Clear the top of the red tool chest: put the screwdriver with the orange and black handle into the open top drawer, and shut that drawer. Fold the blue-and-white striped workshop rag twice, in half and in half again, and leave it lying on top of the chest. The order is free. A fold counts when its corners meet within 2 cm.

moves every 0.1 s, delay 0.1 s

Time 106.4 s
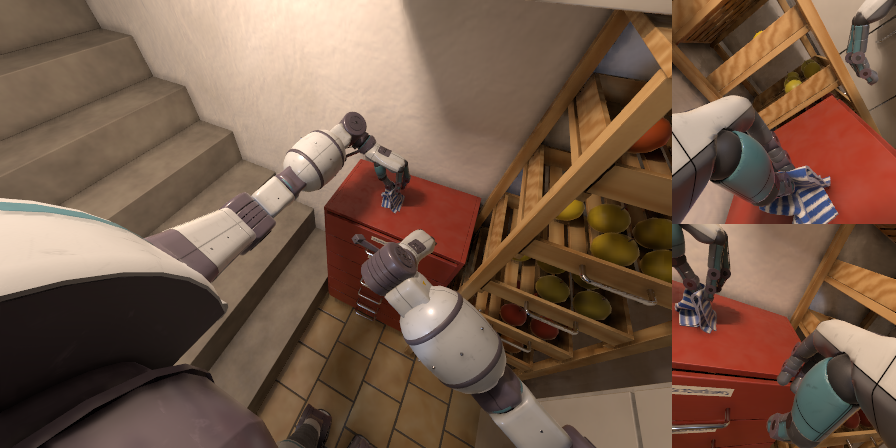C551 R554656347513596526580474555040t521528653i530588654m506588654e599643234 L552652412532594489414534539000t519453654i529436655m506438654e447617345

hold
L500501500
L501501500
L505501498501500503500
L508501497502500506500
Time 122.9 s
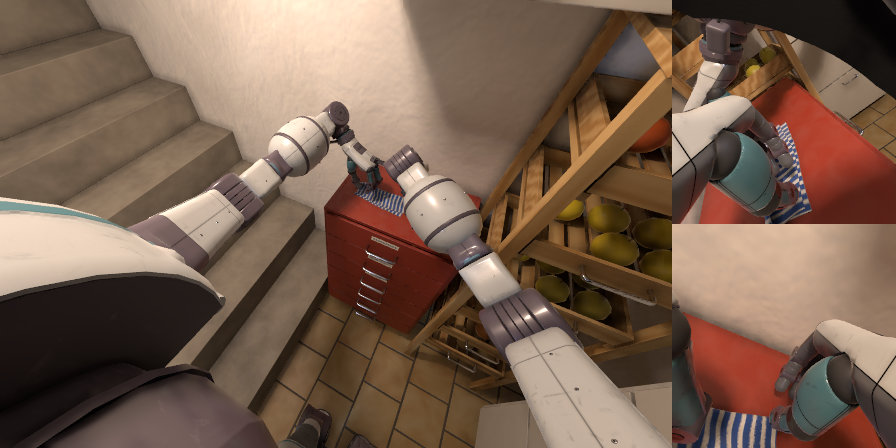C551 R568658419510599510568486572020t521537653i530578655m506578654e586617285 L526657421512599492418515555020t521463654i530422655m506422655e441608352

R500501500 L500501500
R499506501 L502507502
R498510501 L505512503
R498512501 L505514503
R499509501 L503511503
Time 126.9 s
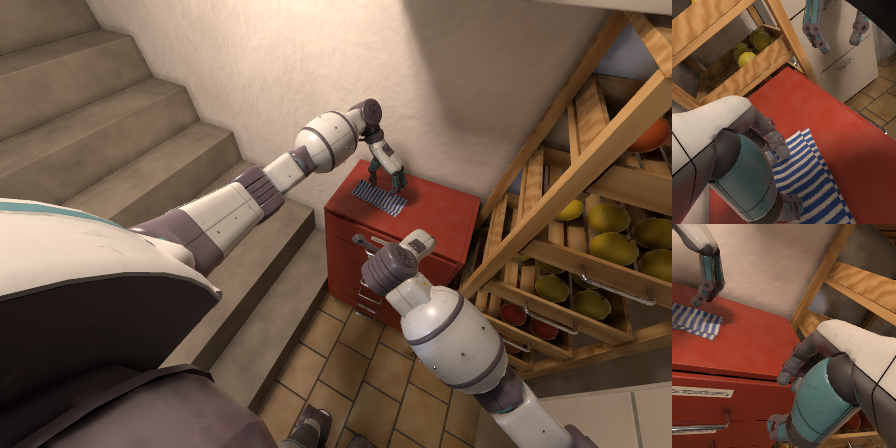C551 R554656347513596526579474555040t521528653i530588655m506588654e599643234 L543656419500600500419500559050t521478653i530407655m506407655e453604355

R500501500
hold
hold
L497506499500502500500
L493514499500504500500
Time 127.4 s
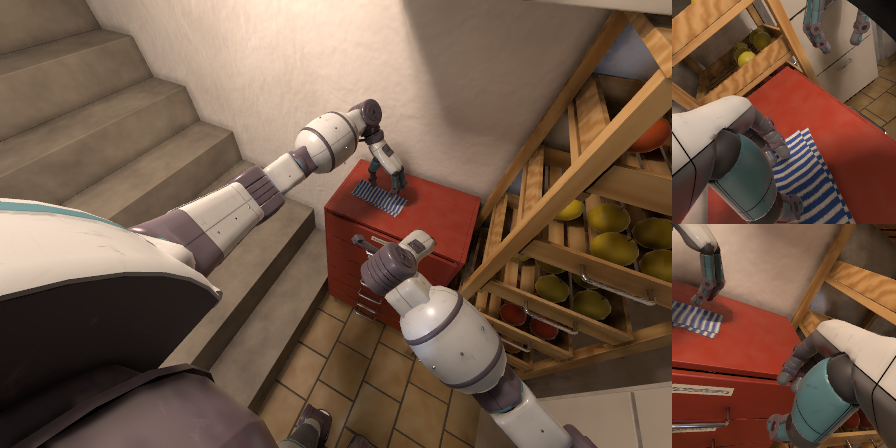C551 R554656347513596526579474555040t521528653i530588655m506588654e599643234 L543656419500600500419500559050t521478653i530407655m506407655e453604355

L492517499500504500500
L495514499
L497512499500501500500
L499512499
L500508500
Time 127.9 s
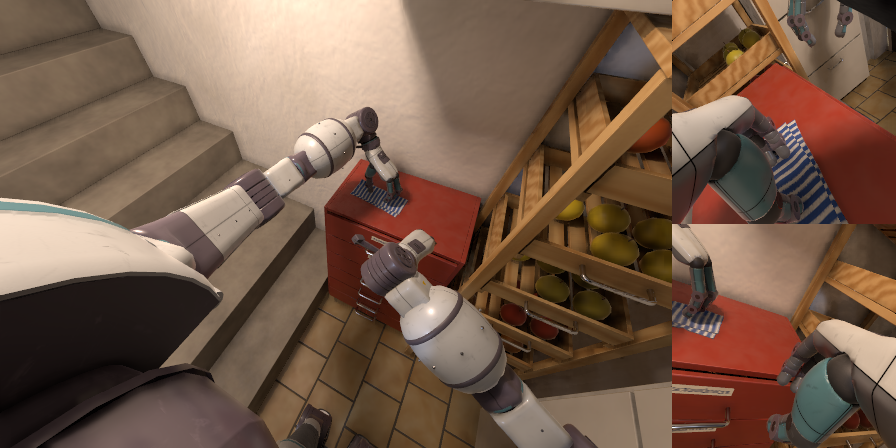C551 R554656347513596526579474555040t521528653i530588655m506588654e599643234 L540664419500600500422500563050t521478653i530407655m506407655e453606353

hold
hold
Lt500499500
hold
L500503500499500500500
L500504500498500499500
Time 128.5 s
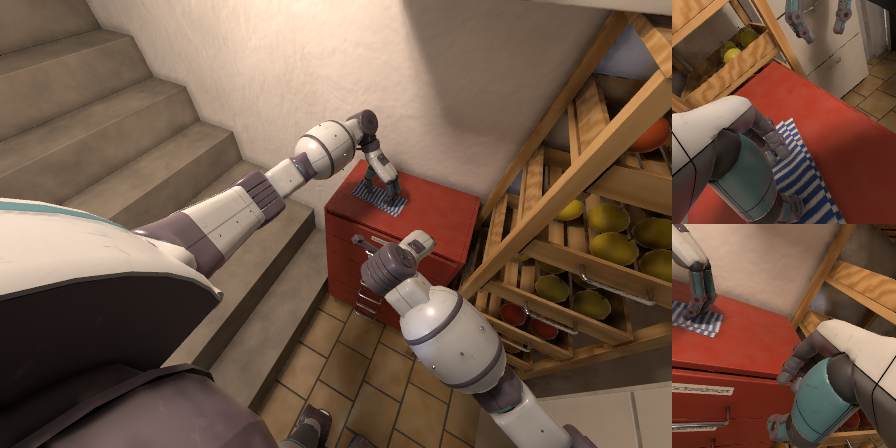C551 R554656347513596526579474555040t521528653i530588655m506588654e599643235 L540665419500600500422500563050t521478653i530407655m506407654e454606354

hold
hold
L500504500m500501500
Lt500496500i500504500m500504500
Lt500495500i500505500m500505500
Li500505500m500505500
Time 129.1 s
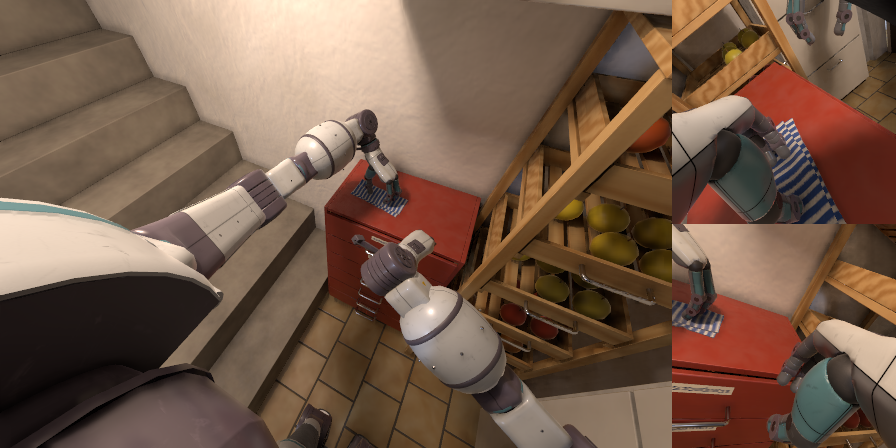C551 R554656347513596526579474555040t521528653i530588655m506588654e599643235 L540665419500600499422501563049t521478653i530408655m506408654e454606354

Lt500496500i500505500m500505500
Lt500496500i500505500m500505500
Lt500496500i500505500m500505500
Lt500496500i500505500m500505500
Lt500496500i500505500m500505500
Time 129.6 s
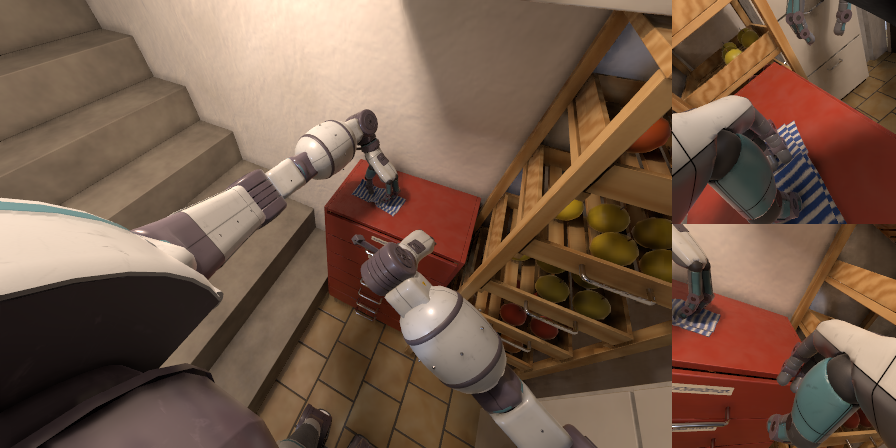C551 R554656347513596526579474555040t521528653i530588655m506588654e599643235 L540665419500600499422501563037t521474653i530416655m506416654e454606354

Lt500495500i500505500m500505500
Lt500495500i500505500m500505500
Lt500495500i500505500m500505500
Lt500495500i500505500m500505500
Lt500495500i500505500m500505500
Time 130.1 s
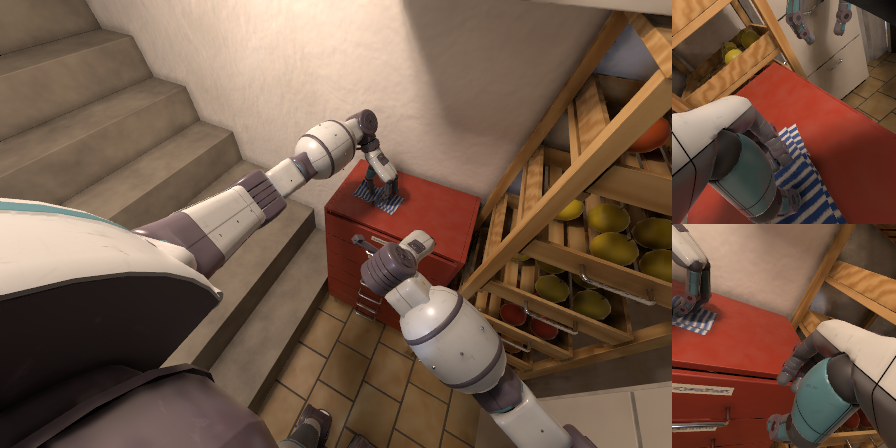C551 R554656347513596526579474555040t521528653i530588655m506588654e599643235 L540665419501600499422501563025t521469653i530423655m506423655e454606354

Lt501494500i500505500m500505500
Lt501494500i500505500m500505500
Lt501494500i500505500m500505500
Lt500495500i500506500m500505500
Lt500495500i500506500m500505500
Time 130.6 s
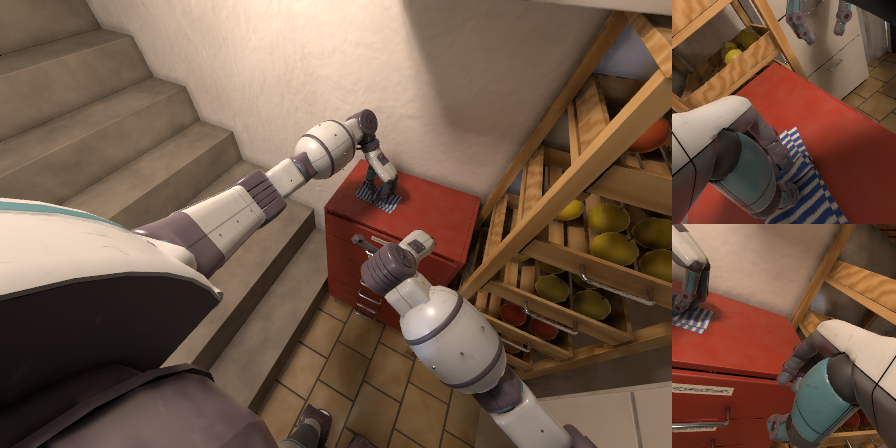C551 R554656347513596526579474555040t521528653i530588655m506588654e599643235 L540665419501600499422501563011t521462653i530431655m506431655e454606354

Lt500495500i500506500m500505500
Lt500495500i500505499m500505500
Lt500495500i500504499m500504500
Lt500494500
Lt501492498i499506498m500503499
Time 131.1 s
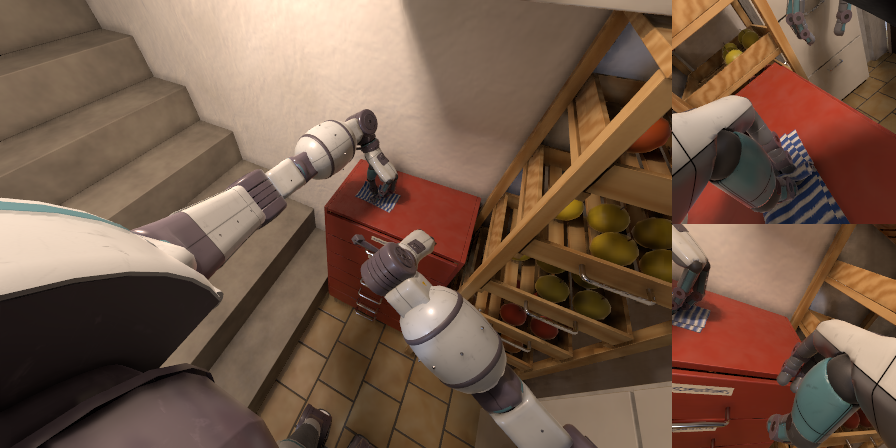C551 R554656347513596526579474555040t521528653i530588655m506588654e599643235 L540665419501600499422501563000t521457654i530437655m506438655e454606354

Lt502480493i499514494m500507496
Lt503470488i498521491m501510494
Lt504468487i498522490m501510494
hold
Lt504469488
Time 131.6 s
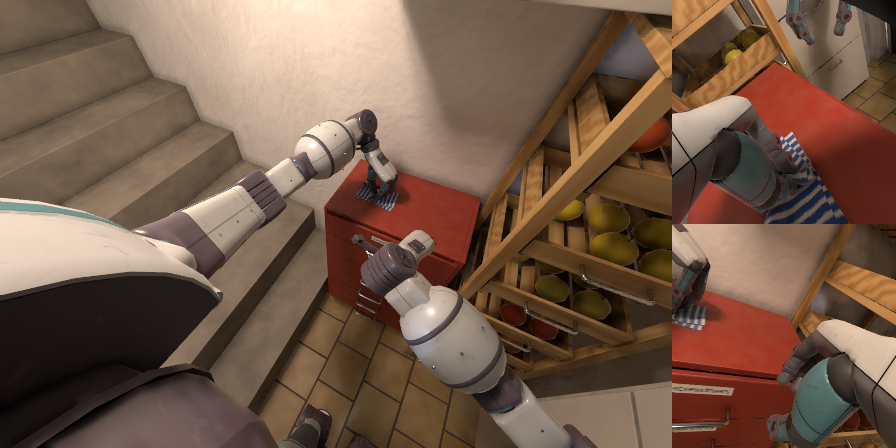C551 R554656347513596526579474555040t521528653i530588655m506588654e599643235 L540665419501600499422501563000t521455653i532439655m506441654e454606354

Lm501508496
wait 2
L500496499
L501486499
L501475500
L502470500
